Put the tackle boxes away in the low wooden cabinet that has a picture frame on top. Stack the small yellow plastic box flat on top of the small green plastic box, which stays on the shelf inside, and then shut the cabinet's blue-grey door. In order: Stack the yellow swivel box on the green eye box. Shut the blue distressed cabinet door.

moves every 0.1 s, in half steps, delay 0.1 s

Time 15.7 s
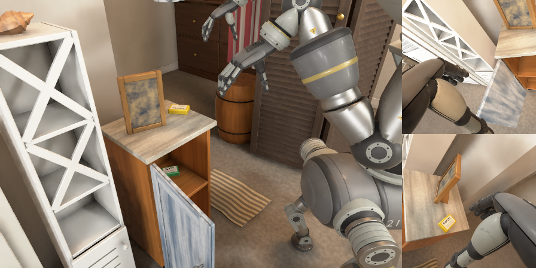C532 R514555486500600500400500497080t513490603i518589604m503589605r489590602l476588586e588514549 L523563399500600500600500503081t513510603i518411604m503411605r489410602l476412586e584579363

hold
E496490
E487467
E477442
E473429
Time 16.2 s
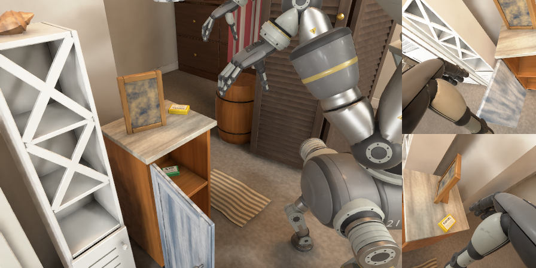C532 R514555486500600500400500497080t513490603i518589604m503589605r489590602l476588586e588514549 L523563399500600500600500503081t513510603i518411604m503411605r489410602l476412586e584579363

E476439
hold
hold
hold
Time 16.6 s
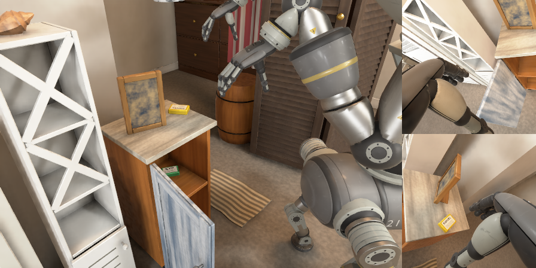C532 R514555486500600500400500497080t513490603i518589604m503589605r489590602l476588586e588514549 L523563399500600500600500503081t513510603i518411604m503411605r489410602l476412586e584579363

hold
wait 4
R500500498498502500500
R499502494494504499500
R498504490487508499500
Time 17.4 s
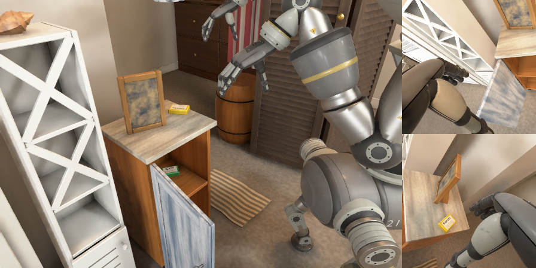C532 R514555486500600498400500498080t513490603i518589604m503589605r489590602l476588586e588515548 L523563399500600500600500503081t513510603i518411604m503411605r489410602l476412586e584579363

R495506489482512500500
R495506485477514499500
R494508481473518498500e500502500
R493508477467522497500e500502498
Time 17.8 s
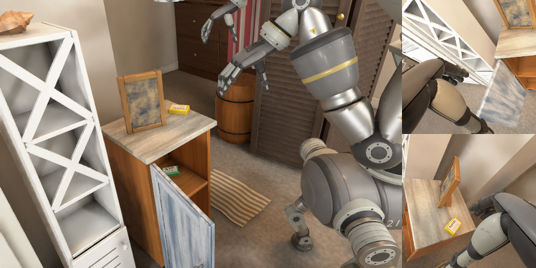C532 R513556482500599484400501507080t513490603i518589604m503589605r489590602l476588586e589516548 L523563399500600500600500503081t513510603i518411604m503411605r489410602l476412586e584579363

R490508475462524496500e502504500
R490506474457528493500e502506500
R490506472451532490500
R488506472448534489500
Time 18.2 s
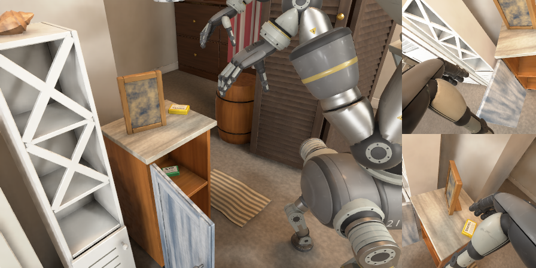C532 R511557476498589455404510526080t513490603i518589604m503589605r489590602l476588586e589517548 L523563399500600500600500503081t513510603i518411604m503411605r489410602l476412586e584579363

R488506472444536488500e505512497
R486502472442538486500e504506499
R487500476438540481500e506510499
R485500479434542478500e505514497
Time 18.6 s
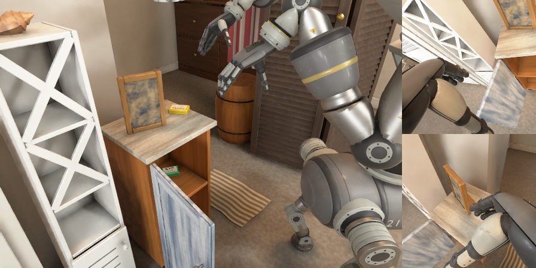C532 R508557469488564424416534541080t513490603i518589604m503589605r489590602l476588586e590520547 L523563399500600500600500503081t513510603i518411604m503411605r489410602l476412586e584579363

R482500484431544476500e507514496
R483500487430544473500e507514496
R482498494428544469500e509514496
R484502500427544467500e509514496
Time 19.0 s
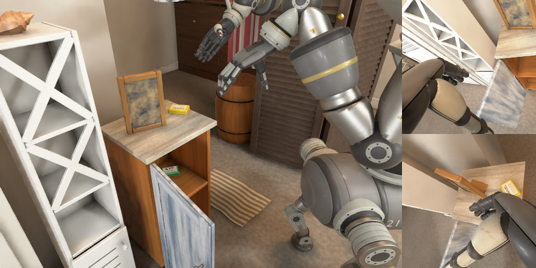C532 R504556465468522408440570538080t513490603i518589604m503589605r489590602l476588586e592523547 L523563399500600500600500503081t513510603i518411604m503411605r489410602l476412586e584578363

R482504504425544466500e510514498
R485504507424542464500e509516496
R485506514424540462500e512514497
R488508519424538462500e511514495
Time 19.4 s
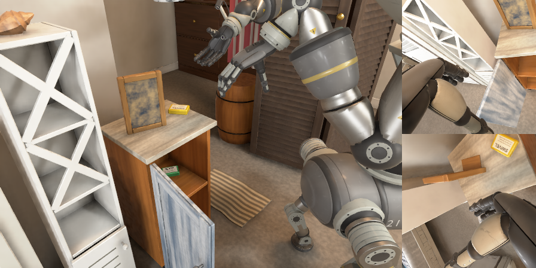C532 R499555466440484421470595504080t513490603i518589604m503589605r489590602l476588586e594527546 L523564399500600500600500503081t513510603i518411604m503411605r489410602l476412586e584579363

R490512521424536462500e513514495
R491514523424534462500e513514495
R493516524424530464500
R495518526427528465500
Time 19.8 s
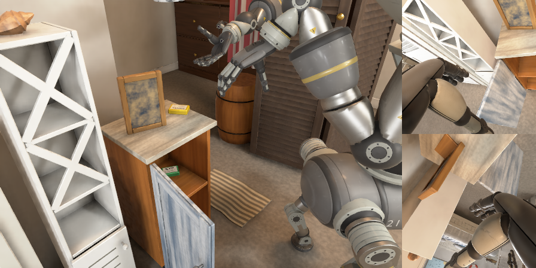C532 R496557472416468455491588454080t513490603i518589604m503590605r489590602l476588586e597529545 L523563399500600500600500503081t513510603i518411604m503411605r489410602l476412586e584579363

R498518527429526467500e513514495
R499518525429524469500e513514495
R501520524434520472500e511512495
R503518524437518473500e511510495
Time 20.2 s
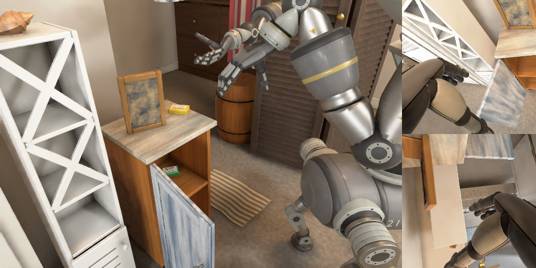C532 R495561479404476489496553415080t513490603i518589604m503590605r489590602l476588586e599532544 L523563399500600500600500503081t513510603i518411604m503411605r489410602l476412586e584579363

R505518523441516476500e511508495
R505516521446514479500e511508495
R506516519449512483500e509508496
R506514517454510486500e508506498
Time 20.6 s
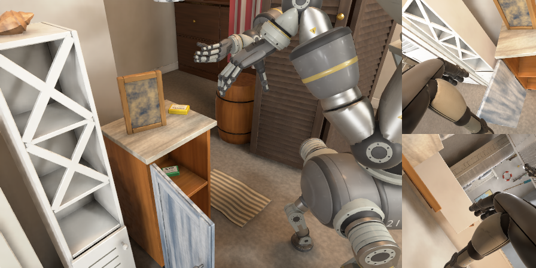C532 R496566484401492507492513401080t513490603i518589604m503590605r489590602l476588586e602533543 L523563399500600500600500503081t513510603i518411604m503411605r489410602l476412586e584579363

R505512515460508486500e508506498
R505510513467508489500e508506498
R505508511472506492500e507506496
R504506509478504493500
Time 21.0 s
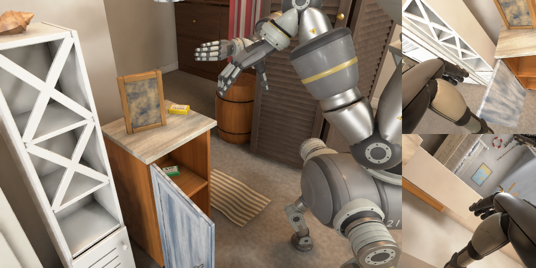C532 R497568488401504514485485402080t513490603i518589604m503590605r489590602l476588586e603535543 L523563399500600500600500503081t513510603i518411604m503411605r489410602l476412586e583579363

R503504505485502495500
R503504503489502498500
R500502502
hold
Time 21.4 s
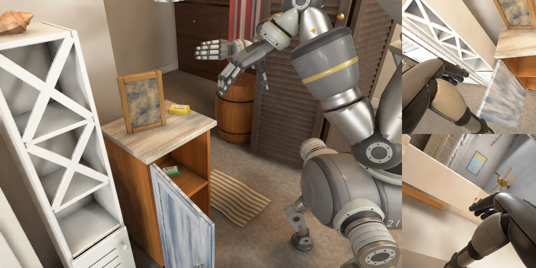C532 R498570489402508515483475405080t513490603i518589604m503590605r489590602l476588586e604535543 L523564399500600500600500503081t513510603i518411604m503411605r489410602l476412586e584579363

R500500500500500500500
hold
hold
R500504500 L500506500
R500518500500500498500e491504504 L500518500500500498500e508520517
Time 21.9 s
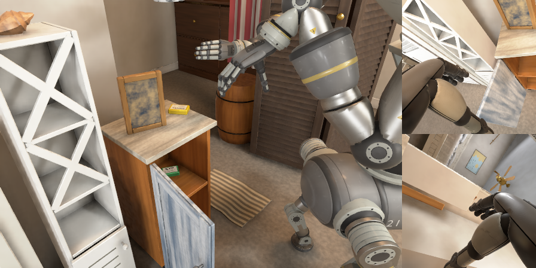C532 R498570489402508515483475405080t513490603i518589604m503590605r489590602l476588586e604535543 L523564399500600500600500503081t513510603i518411604m503411605r489410602l476412586e584579363

R500536500499500496500e479508509 L498534500e517540549
R498550500e476514512 L496556501501500494500e527554566
R500552500502500498500e475522510 L500584500501500485500e530554541
R502554500e477528507 L506606501500500482500e531552510
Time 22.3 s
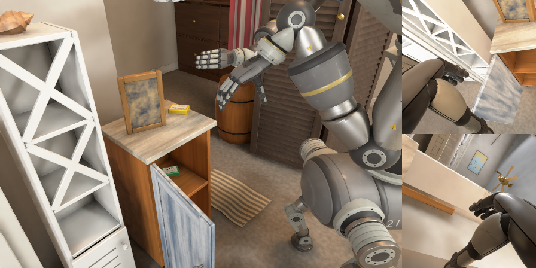C532 R498580489402511515482475405080t513490603i518589604m503590605r489590602l476588586e599538544 L523577399507600500600493503081t513510603i518411604m503411605r489410602l476412586e590589373

R500548500e477524507 L506598501500500482500e520550500
R500540500e477522507 L508582500500500484500e511546502
R500538500e479520507 L508576500501500485500e511544502
R502538500e477522507 L512578499501500485500e515542501
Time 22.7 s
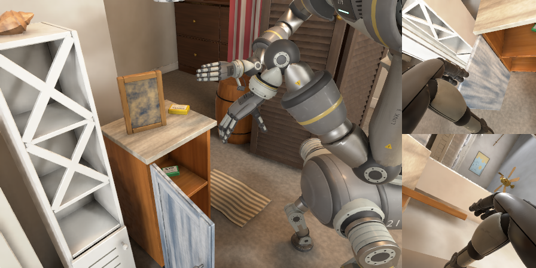C532 R499590489402512515482476405080t513490603i518589604m503590605r489590602l476588586e594544546 L525597399520598500598480503081t513510603i518411604m503411605r489410602l476412586e594599373

R500538500e477520507 L513576501501500485500e513542501
R500538500e477524505 L516574500501500485500e515540501
R500538500e479526505 L516574500499500486500e515538501
R500536500500500502500e479524505 L516568500499500486500e515536501
